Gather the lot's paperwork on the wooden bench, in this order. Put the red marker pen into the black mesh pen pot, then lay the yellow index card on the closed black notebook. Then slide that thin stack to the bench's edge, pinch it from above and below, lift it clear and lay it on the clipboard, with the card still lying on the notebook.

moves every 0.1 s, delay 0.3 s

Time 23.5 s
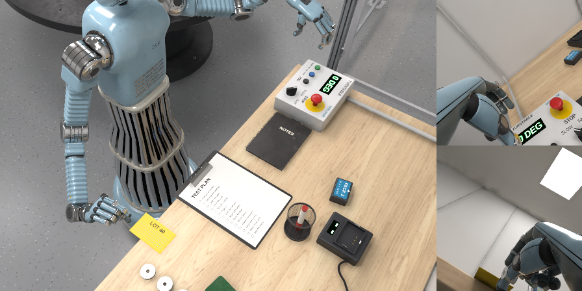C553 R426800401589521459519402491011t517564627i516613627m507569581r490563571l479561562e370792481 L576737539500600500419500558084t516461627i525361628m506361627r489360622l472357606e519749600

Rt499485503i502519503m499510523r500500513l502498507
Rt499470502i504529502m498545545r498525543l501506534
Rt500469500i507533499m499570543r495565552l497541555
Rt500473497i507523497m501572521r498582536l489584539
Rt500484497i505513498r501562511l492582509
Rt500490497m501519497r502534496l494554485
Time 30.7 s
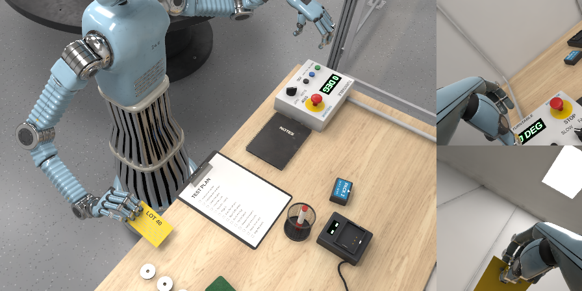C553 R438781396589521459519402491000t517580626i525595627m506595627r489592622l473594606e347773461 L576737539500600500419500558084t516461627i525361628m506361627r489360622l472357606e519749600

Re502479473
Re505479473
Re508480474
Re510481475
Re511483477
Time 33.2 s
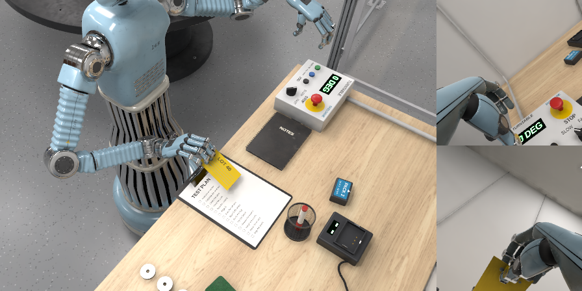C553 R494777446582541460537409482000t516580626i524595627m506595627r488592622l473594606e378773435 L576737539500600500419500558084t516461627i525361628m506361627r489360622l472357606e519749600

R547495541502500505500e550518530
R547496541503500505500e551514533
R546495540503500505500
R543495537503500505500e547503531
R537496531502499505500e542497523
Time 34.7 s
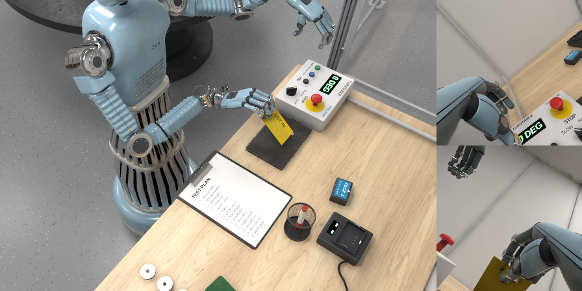C553 R541773488574557465552418475000t516580626i524595627m506595627r488592622l473594606e428788466 L576737539500600500419500558084t516461627i525361628m506361627r489360622l472357606e519749600

R500525500502500504500t500499500i500501500m500501500r500501500l500501500
R502522499503500506500t500496501i500503500m500504501r500504500l500504500
R503518498503500507500t500501500i500499500m500500501r500500501l500499500
R504511497504500508500t500499500i500501500m500501500r500501500l500501500
R505503497504500508500i500504500m500503500r500504500l500504500
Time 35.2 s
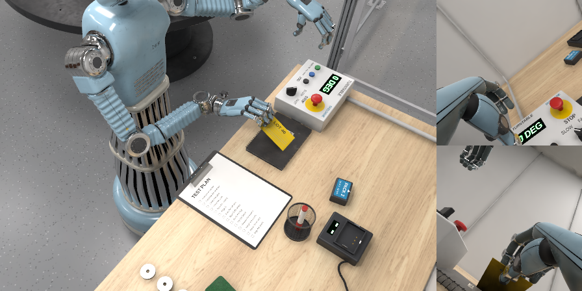C553 R540784488572560465554420474000t516579627i525596627m506595626r488592622l473594606e426789467 L576737539500600500419500558084t516461627i525361628m506361627r489360622l472357606e519749600

R506498497504500508500t500491502i500516500m500516500r500521500l501517501
R505495498504500508500t500491501i500509500m500508500r500510500l500510500
R500493500503500506500t500487501i499515500m500515500r500512500l500516500
R496493502502500503500t500486500i500515500m500515500r500513500l500517500
R496496502501500501500t500490499l500517500
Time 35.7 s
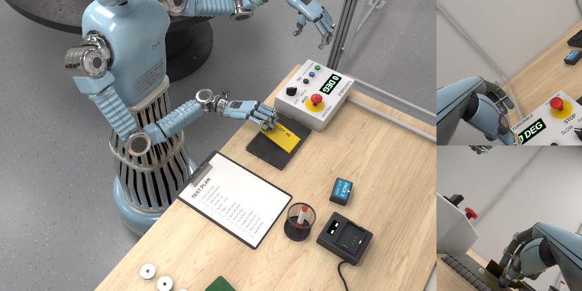C553 R543789486561573470566432468018t516572628i525607628m506606627r488606623l473605607e426789468 L576737539500600500419500558084t516461627i525361628m506361627r489360622l472357606e519749600

Rt500493499r500511499l500511499
hold
hold
R496483501
R495468501501501501500t500499500i500501500m500501500r500502500l500501500e508496497
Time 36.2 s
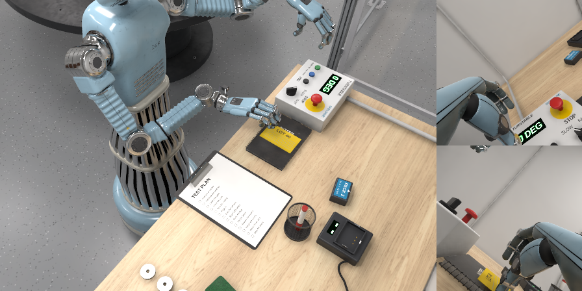C553 R542787487558577472569436467052t516555628i525623628m506623627r488622622l472626607e427789469 L576737539500600500419500558084t516461627i525361628m506361627r489360622l472357606e519749600

R500470497504502507500
R508481492507503513500t500495500i500504500m500505500r500505500l500505500
R515492488510503516500i500504500
R519500486511503518500t500494500i500505500m500505500r500505500l500505499
R522504484511504518500t500494500i500505500m500505500r500505500l500504499e536477497
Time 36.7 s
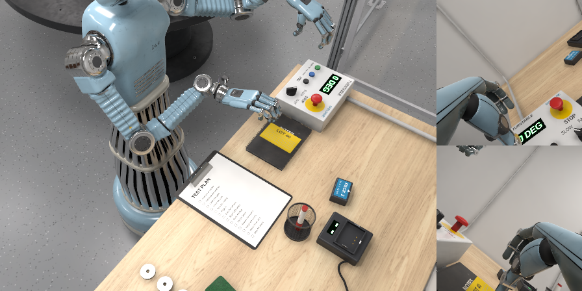C553 R541777486552582474573442463054t516554628i525624628m506624627r488625622l472628607e430788468 L576737539500600500419500558084t516461627i525361628m506361627r489360622l472357606e519749600

R523504482511504518500t500494500i500505500m500505500r500505500l500505500e538471493
R523503481511504518500t501494500i500506500m500506500r500506500l500506500e534475507
R522504481511504518500t501495500i500506500m500505500r500505500l500505500e530479527
R521506481511504518500t500494500i500506500m500506500r500505500l501504500e531476534
R521507482510504518500r500504500l500503500e533468527
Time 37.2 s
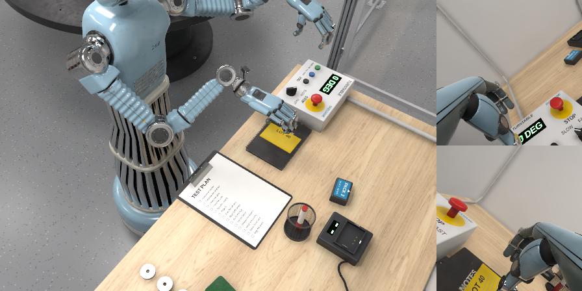C553 R551779478519598491584479449070t516545628i525632628m506632627r488633622l472636606e448777469 L576737539500600500419500558084t516461627i525361628m506361627r489360622l472357606e519749600

R519506483509504516500l500502500e531463516
R516505486507503513500e525464508
R508503493503502506500e514479504 L499499500
R502501497500501501500
hold
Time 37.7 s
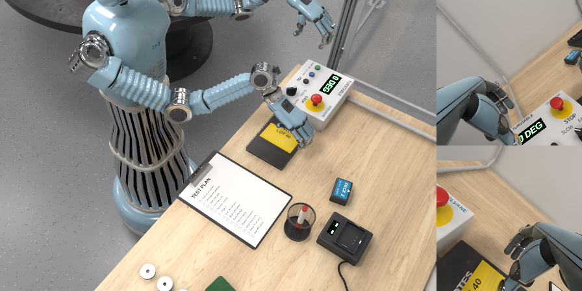C553 R560782471487599510581516444083t516539628i525639628m507639627r488640622l472642606e466761482 L576737539500600500419500558084t516461627i525361628m506361627r489360622l472357606e519749600

hold
hold
hold
hold
R499499499
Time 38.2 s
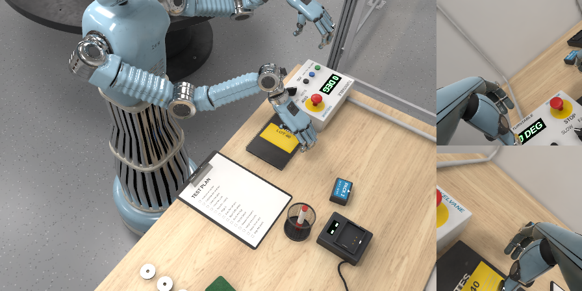C553 R562782469481597513579523444084t516539628i525639628m507639627r488640622l472642606e469755483 L576737539500600500419500558084t516461627i525361628m506361627r489360622l472357606e519749600

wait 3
R495511503498501498500t500493501i500508500m500508500r501508500l500510499e492514500
R491521507497501495500m500507500r501507500l500506501e484526499
R492524506498500496500t500492499i500509499m500508499r500508500l500507500e483524499
R494520504499500498500t500494498m500504500r500504500e488515499
R493514505499500499500m500503500e491512499
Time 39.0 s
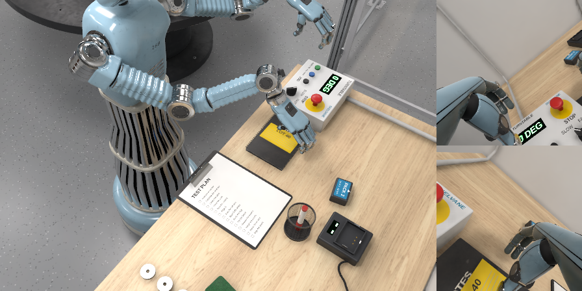C553 R561786470484598511579520442091t516536629i525643628m507643628r489644622l472649606e468757483 L576737539500600500419500558084t516461627i525361628m506361627r489360622l472357606e519749600

R490507508e491511500
R485503510e490512501
R481500512e488513501
R477500514e487514501
R476500516i500499501e487514501
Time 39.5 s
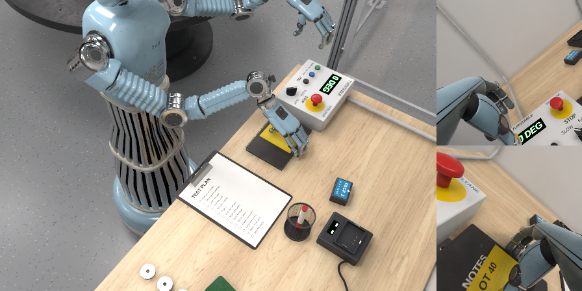C553 R557793474488599509580515442104t516529628i525650627m507650627r489650622l472653606e461767482 L576737539500600500419500558084t516461627i525361628m506361627r489360622l472357606e519749600

R476499516e488512501
R477499515i499499501e489511500
R477499516m500499500e489509500
R478500517i499499500e490508500
R479500516i500498500e491507499
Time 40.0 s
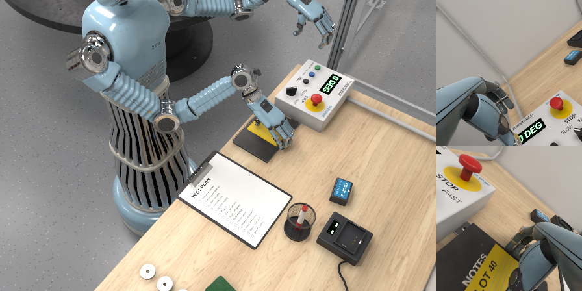C553 R545793481488599509580514442105t516528627i525650627m507650627r489650622l472652606e454775483 L576737539500600500419500558084t516461627i525361628m506361627r489360622l472357606e519749600

R481501513e492507499
R488501508e495504499
hold
hold
hold
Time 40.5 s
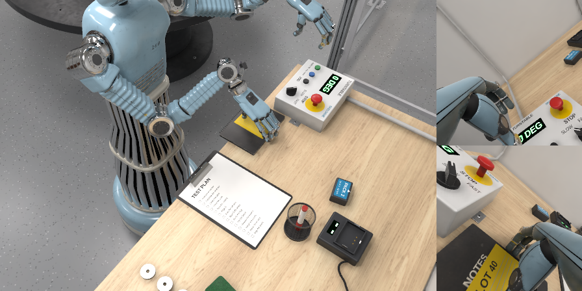C553 R534793489488599509580515442104t516528627i525649627m507649627r489650622l472652606e448780482 L576737539500600500419500558084t516461627i525361628m506361627r489360622l472357606e519749600

R501486498499500498500t500499500i500499501r500494500l501494500
R503471496497500496500t500501500i500497501m500498500e510492492 L498501499499500499500r500502500l500501500
R501467491494501492500t500504500i500496501r500497500l500498499e508491481 L492510498496499494500t500498500i500501500m500501500
R498470485490502488500r500499500l500500499e502493471 L486520498493498488500t500497500i500502500m500502500r500502500l500502500
R495475482488503486500t500502501i500497499m500495500r500497500l500498500e495497469 L481525499491497485500m500501500
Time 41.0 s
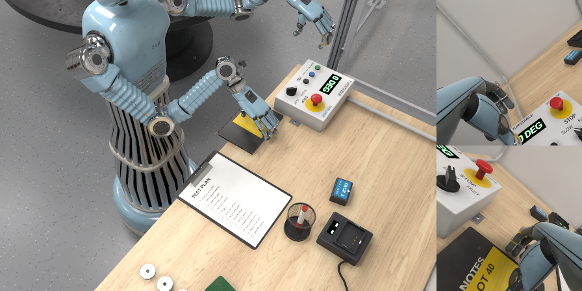C553 R534790489490599508580513442104t516528627i525648628m507649627r489646622l473648608e448780482 L576737539500600500419500558084t516461627i525361628m506361627r489360622l472357606e519749600

R492480479487503484500t500503501i500492499m500490500r500495500l500495500e487505478 L479526499490497484500t500498500i500503500m500503500r500502500l500503500
R490482476487504484500t500505499i500497499m500495500r500495500l500495500e480510482 L480527498489497484500t500497500m500501500r500502500l500502500
R486482472487504484500t501512499i500495500m500495500r500495500l500496500 L480528497489497483500t500498500i500503500m500503500r500503500l500503500
R478483464488505486500t500503500i500499500m500499500r500496500l500496500 L479529497489497483500t500497500m500501500l500501500
R470485456490506489500t500499501i500498500r500496500l500497500 L478530498489497483500i500503500m500504500r500503500l500502500
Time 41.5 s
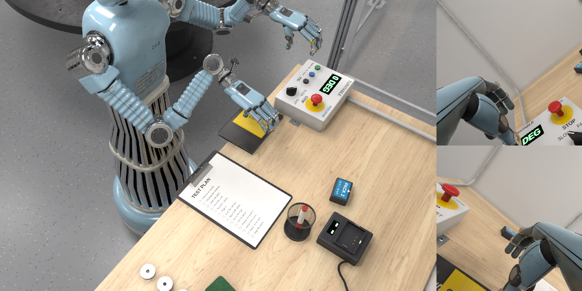C553 R533775479515598487577480439092t516532628i524640627m507641627r489641622l473643606e447778469 L569748538525596485420529552077t517458628i525364627m506363627r489363622l472361606e501770603

R466487453492506492500t500504500i500496500m500496500r500498500e462511478 L476530498489498483500t499497500i500502500m500501500
R464490453494506495500t500503499i500499500m500499500l500499500e460511483 L474531499489500484500i500504500m500504500r500504500l500504500
R464491453495506497500t500500499i500497500m500496500e460505480 L472532500489501484500t500497500i500502500m500501500
R464490452495506497500t500504500r500499500e459499475 L470533501488502484500t500494500i500504500m500502500r500504500l500504500
R463489451495506497500t500502500m500499500e458496474 L467533502488504484500t500499500i500501500
